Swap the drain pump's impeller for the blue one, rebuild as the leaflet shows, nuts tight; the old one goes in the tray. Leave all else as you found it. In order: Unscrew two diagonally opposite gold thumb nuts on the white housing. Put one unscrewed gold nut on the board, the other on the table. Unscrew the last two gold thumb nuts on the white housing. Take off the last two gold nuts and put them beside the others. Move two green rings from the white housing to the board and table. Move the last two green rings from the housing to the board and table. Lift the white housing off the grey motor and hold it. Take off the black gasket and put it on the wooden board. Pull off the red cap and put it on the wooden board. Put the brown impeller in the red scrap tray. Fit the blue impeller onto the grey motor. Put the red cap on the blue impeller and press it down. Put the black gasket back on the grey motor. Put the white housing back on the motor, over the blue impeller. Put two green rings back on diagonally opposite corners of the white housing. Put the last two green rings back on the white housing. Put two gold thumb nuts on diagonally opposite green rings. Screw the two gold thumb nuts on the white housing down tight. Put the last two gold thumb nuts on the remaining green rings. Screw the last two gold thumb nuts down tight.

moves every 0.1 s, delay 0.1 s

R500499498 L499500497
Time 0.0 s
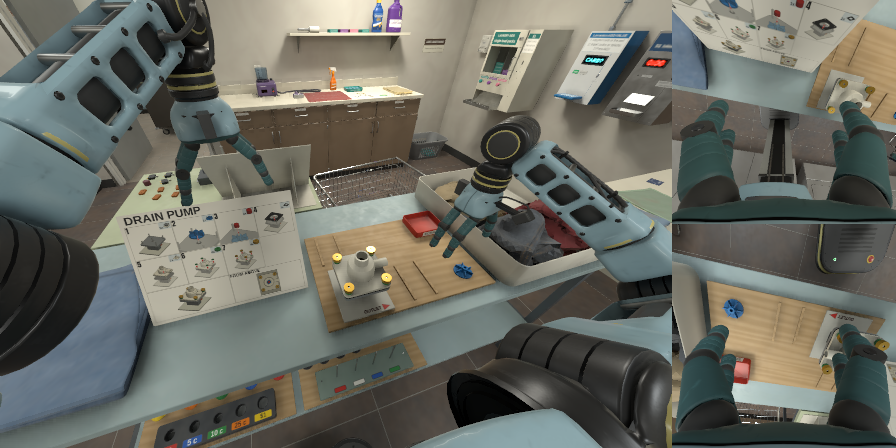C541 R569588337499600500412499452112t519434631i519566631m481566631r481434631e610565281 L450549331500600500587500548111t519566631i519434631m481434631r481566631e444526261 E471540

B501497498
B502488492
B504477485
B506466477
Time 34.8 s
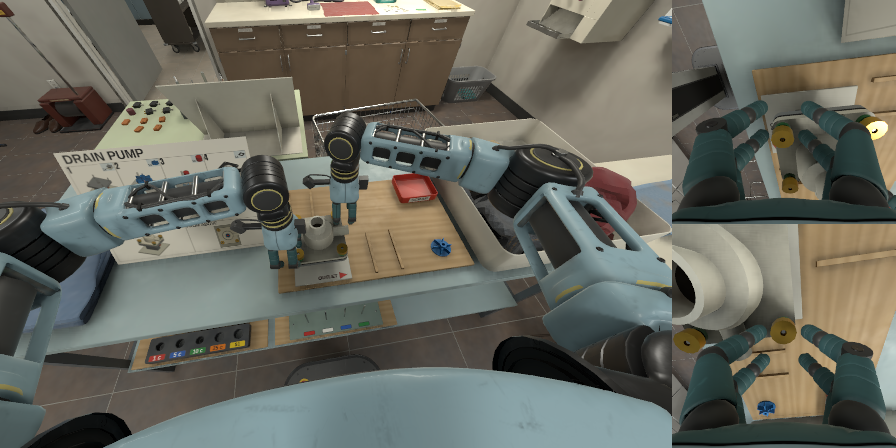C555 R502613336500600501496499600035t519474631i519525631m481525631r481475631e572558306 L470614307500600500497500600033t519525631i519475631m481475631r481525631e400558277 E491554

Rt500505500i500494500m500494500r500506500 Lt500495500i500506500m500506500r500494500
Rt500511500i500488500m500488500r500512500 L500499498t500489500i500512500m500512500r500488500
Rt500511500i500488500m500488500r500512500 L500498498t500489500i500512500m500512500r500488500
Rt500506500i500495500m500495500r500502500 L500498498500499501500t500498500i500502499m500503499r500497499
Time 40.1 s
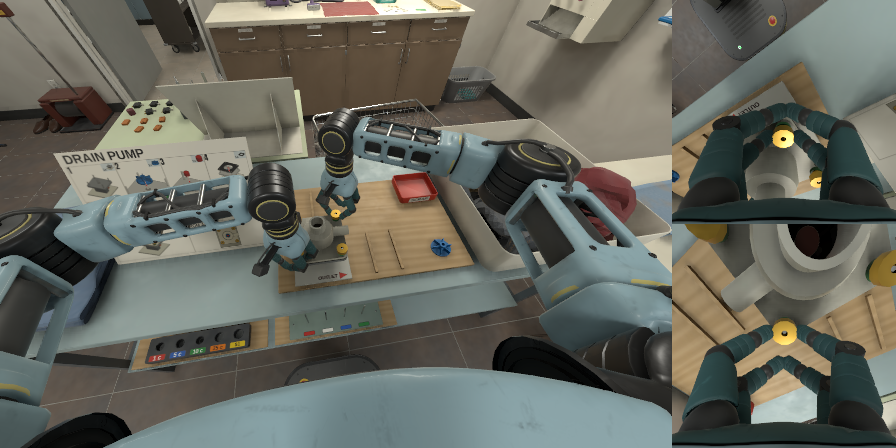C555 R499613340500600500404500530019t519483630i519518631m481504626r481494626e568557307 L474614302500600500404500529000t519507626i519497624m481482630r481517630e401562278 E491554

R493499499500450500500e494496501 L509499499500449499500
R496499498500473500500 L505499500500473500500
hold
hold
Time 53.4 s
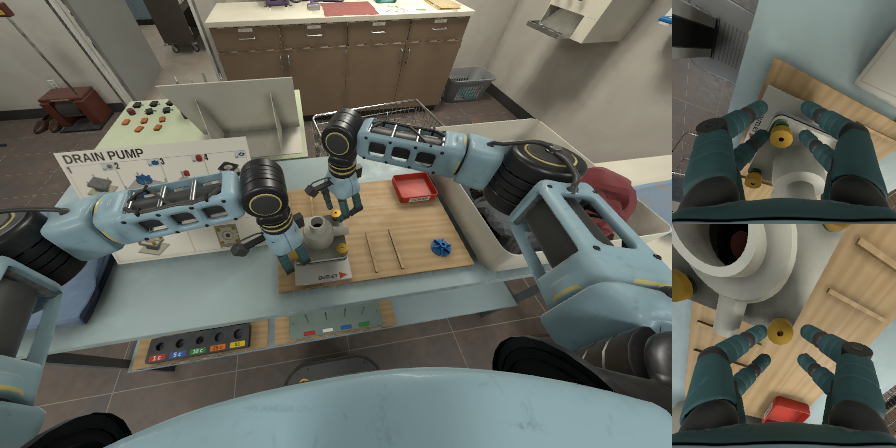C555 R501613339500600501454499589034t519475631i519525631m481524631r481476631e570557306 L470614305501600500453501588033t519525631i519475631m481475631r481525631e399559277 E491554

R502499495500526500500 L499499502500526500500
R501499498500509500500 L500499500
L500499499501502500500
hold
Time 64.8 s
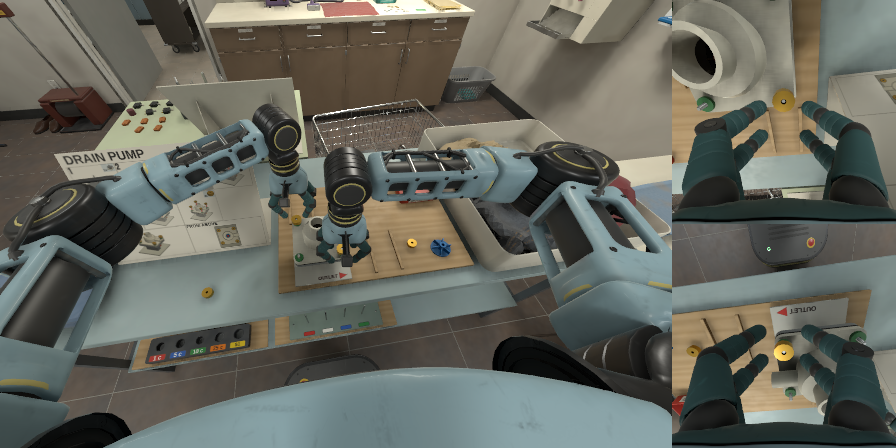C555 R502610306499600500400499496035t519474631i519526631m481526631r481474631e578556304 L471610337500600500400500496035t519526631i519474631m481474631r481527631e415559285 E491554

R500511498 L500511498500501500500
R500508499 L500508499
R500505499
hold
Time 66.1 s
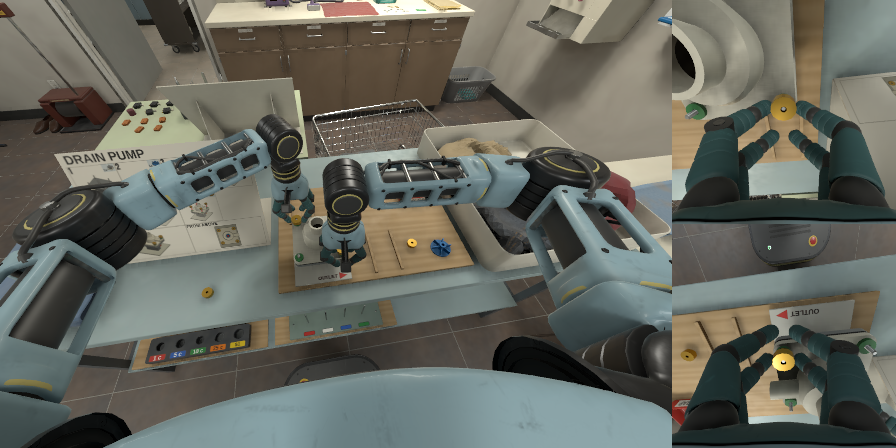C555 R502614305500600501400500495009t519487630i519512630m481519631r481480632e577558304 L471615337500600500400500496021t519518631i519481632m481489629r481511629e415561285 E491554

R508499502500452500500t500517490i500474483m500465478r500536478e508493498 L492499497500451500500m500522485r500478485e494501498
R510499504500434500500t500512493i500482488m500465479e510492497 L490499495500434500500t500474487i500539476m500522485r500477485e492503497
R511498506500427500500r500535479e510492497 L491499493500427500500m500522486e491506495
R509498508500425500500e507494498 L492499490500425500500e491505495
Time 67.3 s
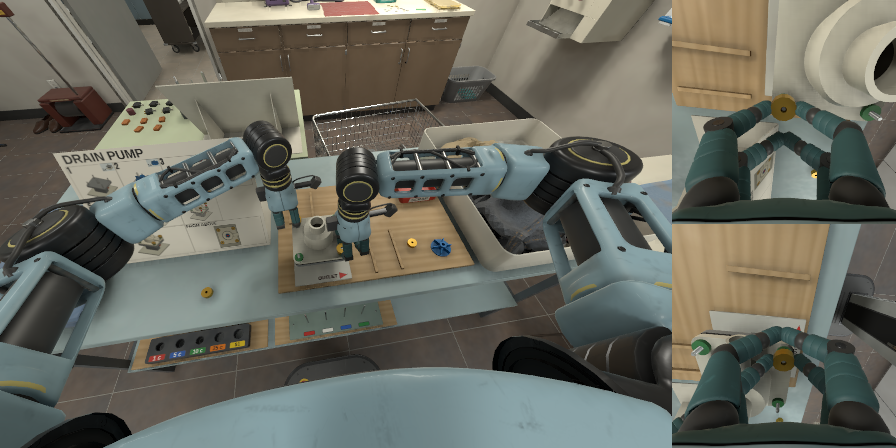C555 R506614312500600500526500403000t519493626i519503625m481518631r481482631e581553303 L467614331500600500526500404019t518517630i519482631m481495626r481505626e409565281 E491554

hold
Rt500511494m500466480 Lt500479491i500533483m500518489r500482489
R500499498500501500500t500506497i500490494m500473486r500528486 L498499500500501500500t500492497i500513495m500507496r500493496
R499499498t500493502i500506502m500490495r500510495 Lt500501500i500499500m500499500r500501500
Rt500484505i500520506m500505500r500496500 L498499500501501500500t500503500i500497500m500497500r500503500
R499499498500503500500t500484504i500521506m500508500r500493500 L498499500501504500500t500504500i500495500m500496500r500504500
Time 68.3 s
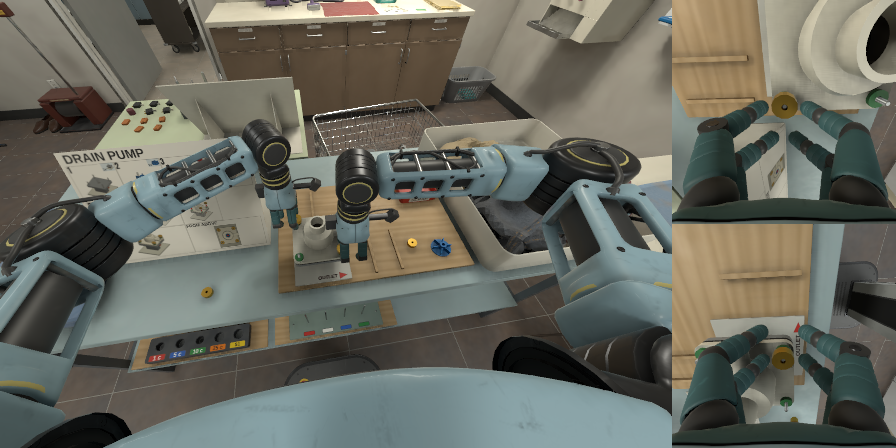C555 R506614311500600500503500400031t519476631i519523631m481525631r481475631e582554303 L467614332500600500503500400034t519525631i519475631m481484629r481516629e409564282 E491554

R495500488500575500500m500499500e495502502 L506498509500574500500m500495501r500505501
R493500490499575500500r500501500 L508499508500575500500t500499500
R491499492499575500500 L509500506501575500500e511491507
R490499494500572500500 L510499505501572500500
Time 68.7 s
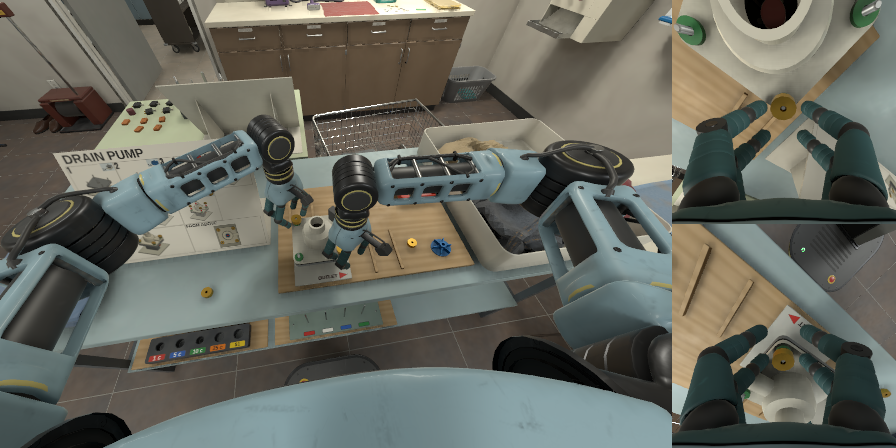C555 R504613307499600500425500434033t519476631i519525631m481525631r481475631e580555304 L468614335500600500425500433034t519525631i519475631m481476631r481524631e412562284 E491554

R492499496500552500500 L507499502501553500500
R495500498500528500500 L504499500500529500500
hold
hold
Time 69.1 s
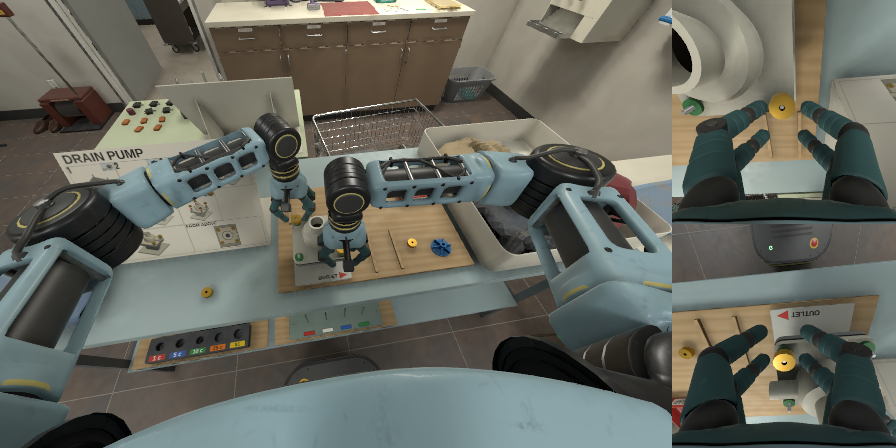C555 R502613305500600500400500494033t519476631i519525631m481525631r481475631e578557304 L470614337500600500400500495034t519525631i519475631m481476631r481524631e414560285 E491554

hold
Rt500504500i500496500m500495500r500504500 Lt500495500i500505500m500504501r500496501
Rt500511500i500489500m500488500r500512500 L501499498500499500500t500488500i500513500m500511501r500489501
Ri500488500m500488500 Lt500487500m500512500r500488500
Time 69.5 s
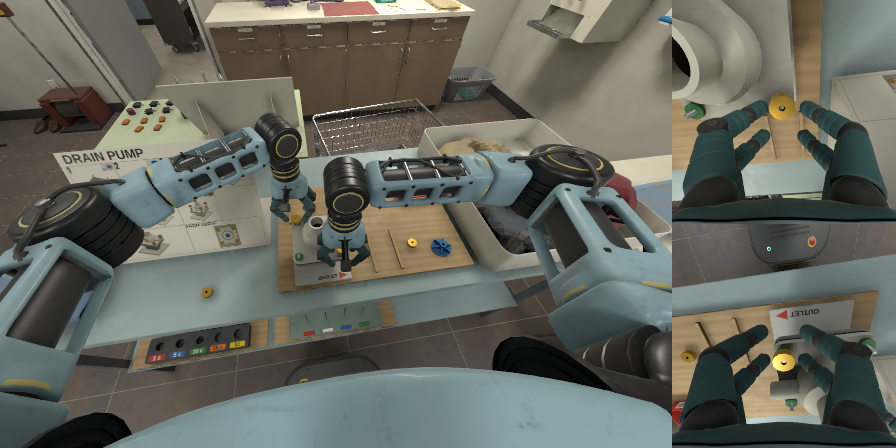C555 R502614305500600500400500496029t519478631i519523631m481523631r481477631e577557304 L471614337500600500400500497029t519522631i519477631m481477631r481523631e415560285 E491554

Rt500503501i500497500m500497500r500503500 L501500498t500499499i500504499m500503499r500497499
Rt500501499i500494497m500490496r500510496 Lt500491495i500518492m500513493r500486493
R501500500500496501500t500509495i500482491m500477489r500523489 L500500498500496500500t500481489i500531482m500525484r500475484
R504500500500476501500t500519489i500470482m500465479r500535480 L496500497500475500500t500476487i500536478m500530481r500470481
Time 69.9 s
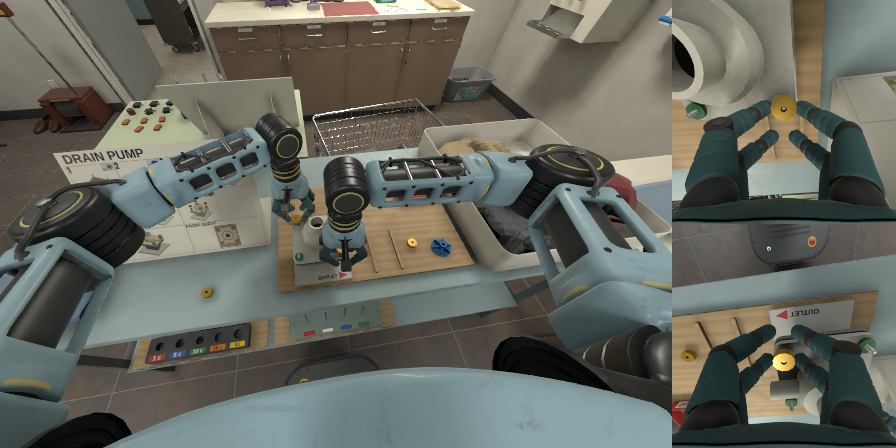C555 R502613305500600500400500496013t519485630i519514630m481519632r481481631e578557304 L471614337500600500400500496021t519518631i519481631m481490628r481510628e415560285 E491554

R507500501501452500500t500517490i500474483m500464478r500536478 L492499496501451500500m500520486r500480486
R509499504501434500500t500512493i500483488 L490499494500434500500t500474488i500537478m500522486r500478486e492504496
R509499506501427500500i500484490r500535479 L491498492500427500500e492504496
R507499508500425500500t499511494 L492499490500425500500e493506496
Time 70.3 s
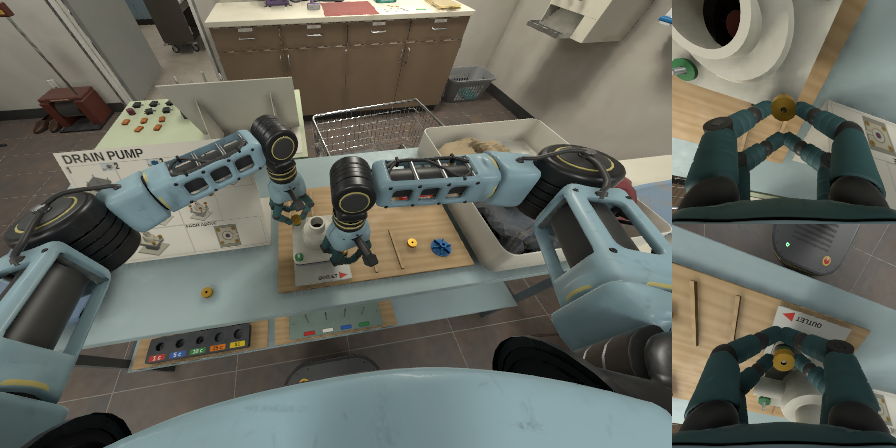C555 R504614306499600500417499444000t519492626i519502624m481517631r481482631e580556304 L469614336500600501418501443019t518517630i519482631m481495625r481505626e413561284 E491554

R505499509501425500500 L494499489500425500500e492506495
R502499510501425500500t500511494i500484489 L497499488500425500500
R500499510501429500500e499494501 L499499487500429500500
R499499507501449500500e498494501 L500499490500450500500
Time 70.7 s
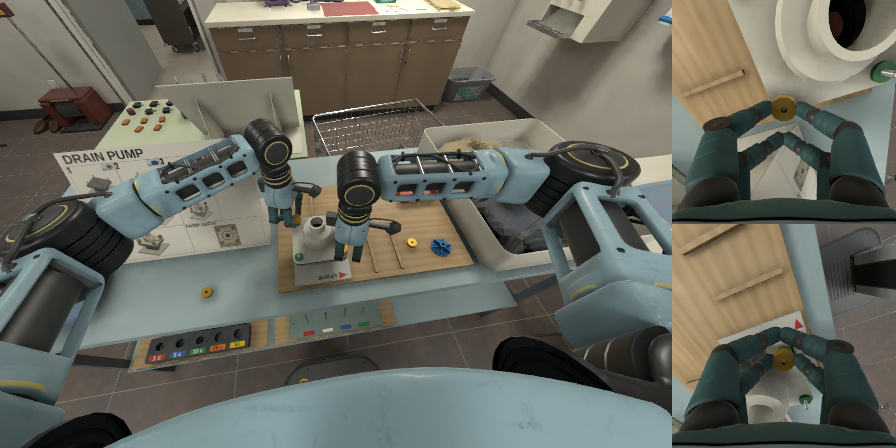C555 R506614310499600499491499400000t519492626i519502624m481517631r481482631e582554303 L467614332500600501493501400019t518517630i519482631m481495626r481505626e409563282 E491554

R498499503501473500500 L500499494500474500500
L500499497
R498499499500498500500
hold
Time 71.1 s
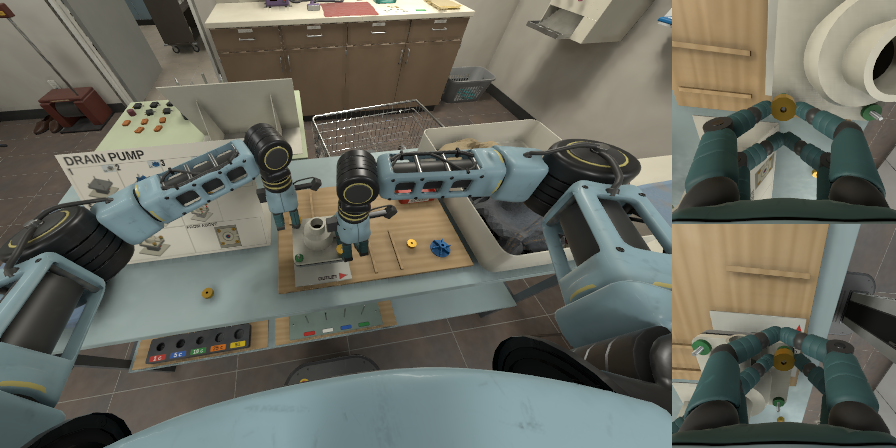C555 R506615312500600500525500403000t519492626i519502624m481517631r481482631e581554303 L467615330499600501526501403019t518517630i519482631m481495626r481505626e409565281 E491554

L500499499500500499500
hold
Ri500484490m500465479 Lt500480491i500532483m500518489r500482489
Rt500506497i500491495m500472485r500528485 L499499499t500492497i500513495m500507496r500493496
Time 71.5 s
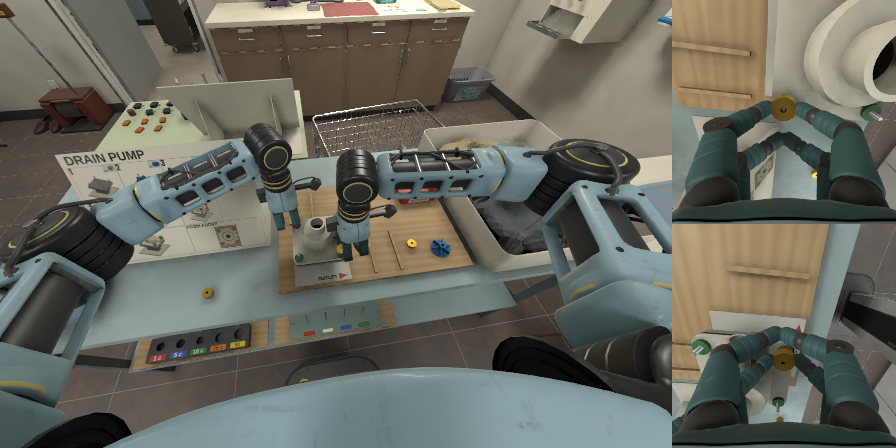C555 R506615312500600499525499403000t519492626i519502624m481518631r481482631e581554303 L467615331500600500526501403019t518517630i519482631m481495626r481505626e409565281 E491554

R498499499501500500500t500494502i500507503m500490495r500510495 L498498500500500499500t500501500i500499500m500499500r500501500
Rt500485505i500521507m500505500r500496500 Lt500503500i500497500m500497500r500503500
R499499498500503500500t500484504i500522506m500507500r500493500 L499499501500502499500t500504500i500495500m500496500r500504500
R499499494500523500500m500507501r500492501 L499499503500522500500t500506500i500494500m500489503r500512503
R500499490500546500500 L500499506500546500500t501507501i500496500m500487504r500514504
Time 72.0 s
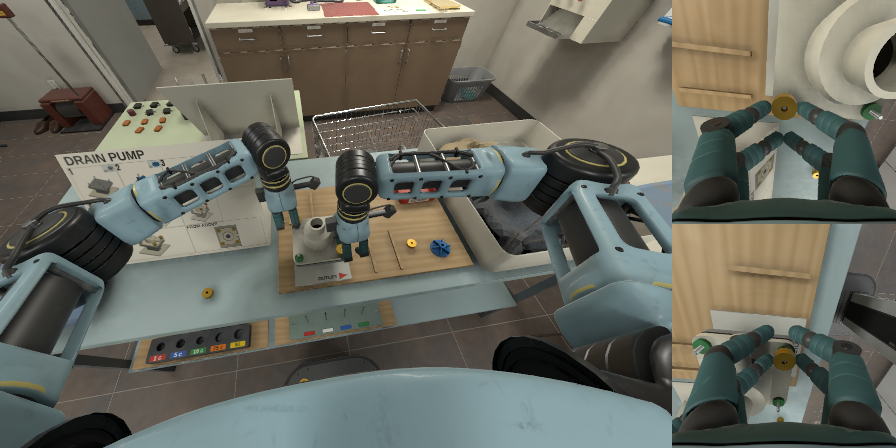C555 R505614312500600500525500403021t519480630i519517630m481522631r481479630e581554303 L467615331501600500525500403026t518521630i519479631m481492626r481508626e408565281 E491554

R499499488500565500500m500502500r500498500 L501499509501565500500t501504501m500487504r500513504
R497499488500572500500e498505501 L504500510501573500500t500500501r500509502
R495500489500575500500m500499500r500501500e496504502 L506500509501575500500t500498500m500495501r500505501
R492500490500575500500e493504503 L508499508501575500500m500497501
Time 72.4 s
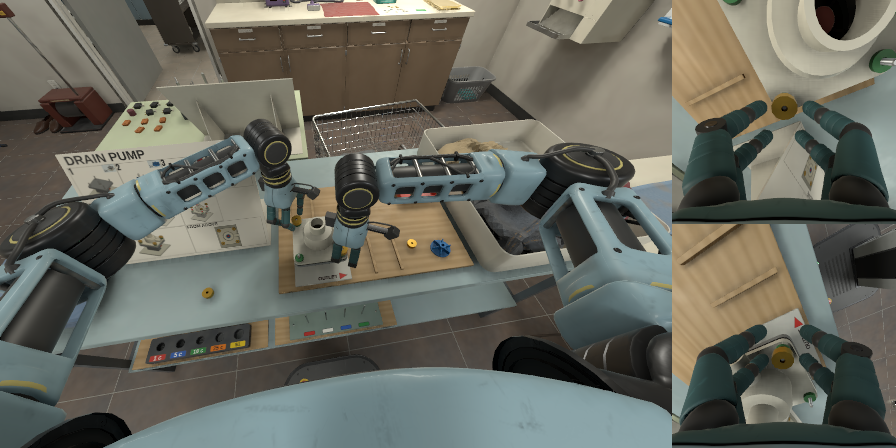C555 R505614308500600500462500408034t519475631i519524631m481526631r481474631e581555303 L467615334501600500462501408035t519527631i519475631m481478630r481522630e410564282 E491554

R491499492500575501500e490504503 L509499506501575500500
R490499494500572501500 L510499504501572500500
R492499496500552501500 L507500501501552500500m500499500r500501500
R496500497500528500500 L504500500500528500500
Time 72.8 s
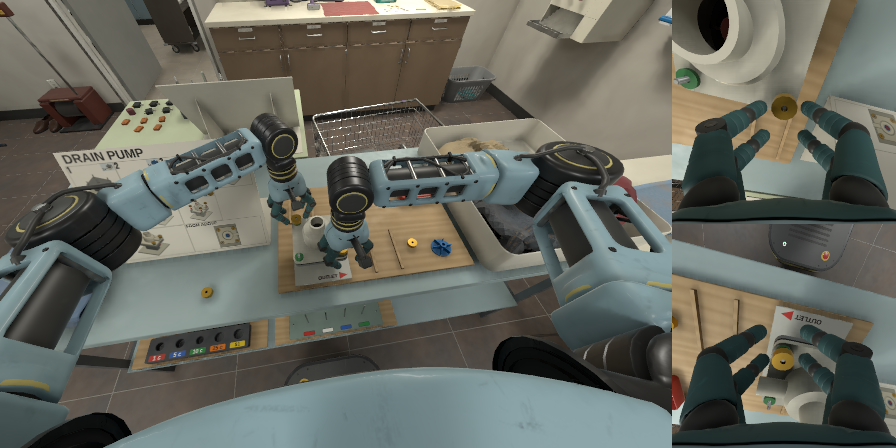C555 R503613306500600501404500472034t519475631i519525631m481525631r481475631e579556304 L470614336501600500404501471034t519525631i519475631m481476631r481524631e414561284 E491554

R499500498500510500500 L501499499500510500500
R500500499
L500499499
hold
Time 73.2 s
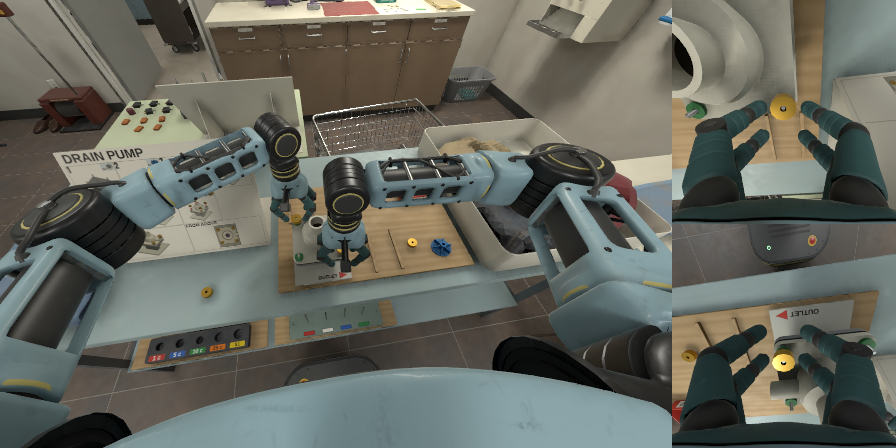C555 R502613305500600501400500497034t519475631i519525631m481525631r481475631e577556304 L471614337501600500400501496034t519525631i519475631m481475631r481525631e415561285 E491554

Rt500504500i500496500m500495500r500505500 Lt500495500i500505500m500505500r500496500
R500500500t500511500i500489500m500487500r500512500 L500499499501500501500t500488500i500512500m500512500r500489500
R500500500500499500500t500511500i500489500r500512500 L501499498t500488500i500512500m500512500
Rt500510500i500490500m500494499r500504500 Lt500498500i500508500m500507500r500490500
R500500500t500501499i500495498m500491496r500509497 L501499498500499501500t500492496i500514494m500510495r500491496
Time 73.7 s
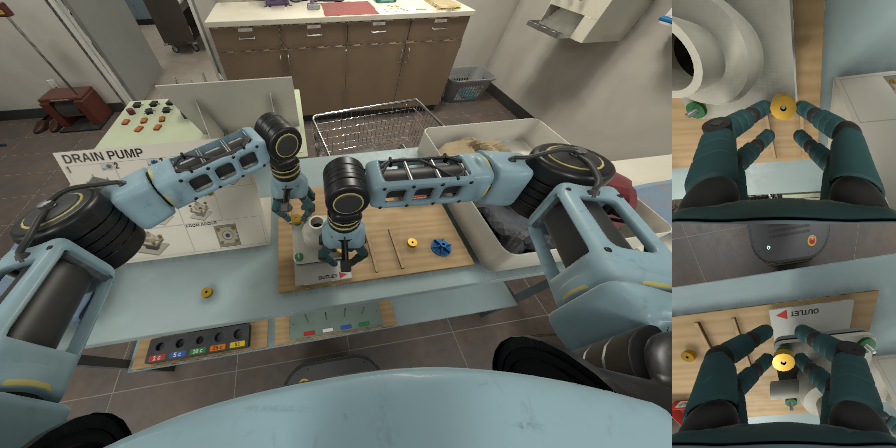C555 R501613305500600501400500496018t519483631i519517631m481519632r481480632e577556304 L471614337501600500400501496022t519519632i519480632m481484631r481517631e415560285 E491554

Rt500508495i500485492m500478489r500523490 Lt500481491i500528486m500521488r500479489
R501500500500497500500t500515490i500474483m500466480r500535480 L499499499500497500500t500473485i500537476m500530479r500471480
R504499501500478500500t500517490i500473482m500462477r500538477 L496499497500478500500t500474486i500536477m500523484r500477484e497498499
R507499502500454500500t500512493i500482487m500463477 L492499496500454500500t500472486i500538477m500523485r500477485e494501497
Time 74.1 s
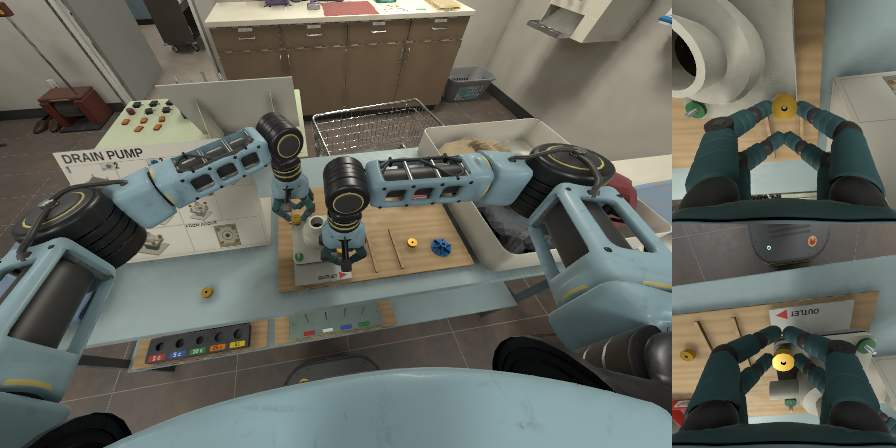C555 R502613305500600500400500495000t519492627i519503625m481518631r481481631e577556304 L471614337500600500400500495020t518518631i519482631m481495626r481506626e415560285 E491554

R510499504500435500500i500483488 L491498494500435500500e492502496
R510500506500427500500i500483489 L490498491500427499500t501474488e490505495
R509499508500425500500 L492498489500424499500e489505494
R506499510500424500500 L494498488500424499500
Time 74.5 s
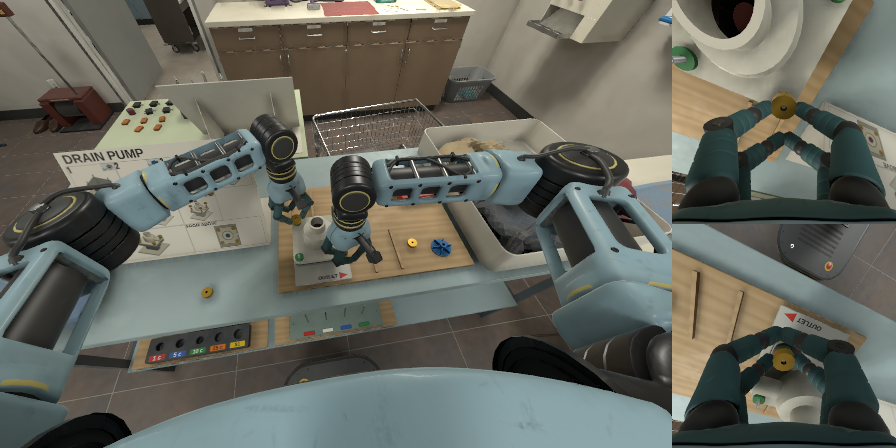C555 R505614307499600500423499436000t519492626i519503624m481517631r481482631e581555303 L468614336500600501423500437019t518517630i519482631m481496626r481505626e412561284 E491554

R504499511500424500500 L497498487500424500500
R502499512501427500500 L500498487500427500500
R500499509501447501500 L501498490500447499500
R499500505501471501500 L501498495500471499500
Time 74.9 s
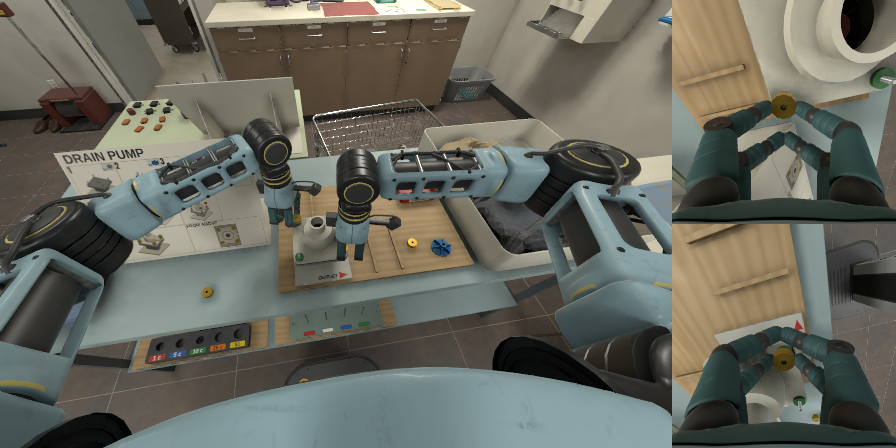C555 R506614311500600499501499400000t519492626i519503625m481518631r481482631e582554303 L467614332499600501501501400019t518517630i519482631m481496626r481506626e409564282 E491554

L501498498
R500499500
hold
Lt500476489i500535480m500520487r500479487
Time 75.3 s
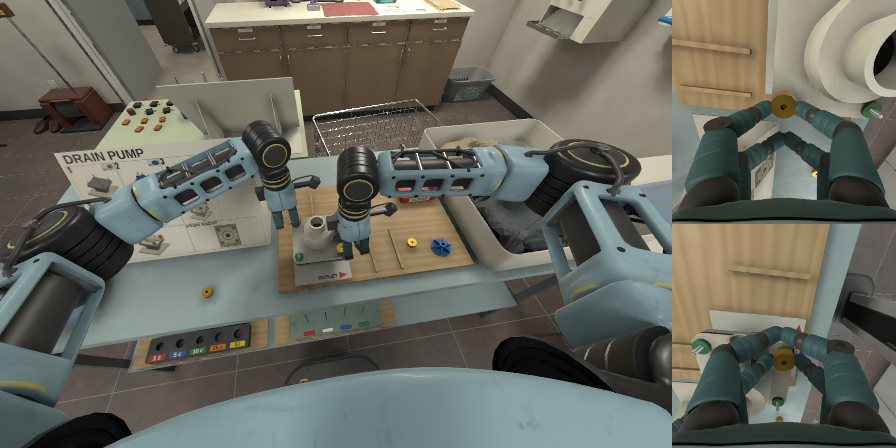C555 R506614312500600499526499403000t519492626i519503625m481518631r481482631e582554303 L467614331499600501526501403019t518517630i519482631m481496626r481506626e409565281 E491554

Rt499508497i500488493m500468482r500531483 L502498500t500489496i500517493m500510495r500490495
R500499499501501499500t500496501i500503501m500485493r500515493 L504499501500500499500t500501500i500499500m500499500r500501500
Rt500485504i500518506m500503499r500498499 L504499502t500503500i500497500m500498500r500502500
Rt500483504i500522506m500507500r500493500 Lt500504500i500496500m500496500r500504500
R500500496500518500500m500507500r500492500e501499500 L502499503500517500500t500506500i500494500m500488502r500511502
